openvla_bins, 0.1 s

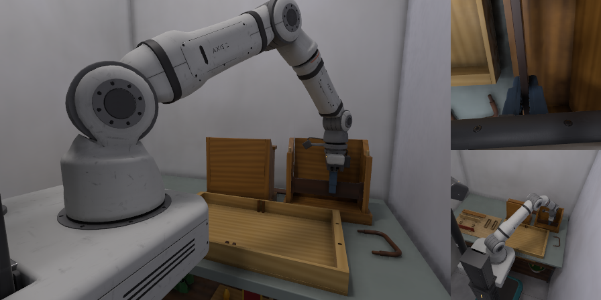R 355 128 770, 0 99 15, 35 -14 92, 7. Base. Camera 343, -1 -99 -15

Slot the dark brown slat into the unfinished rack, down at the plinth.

128 133 129 128 128 128 0 128 128 128
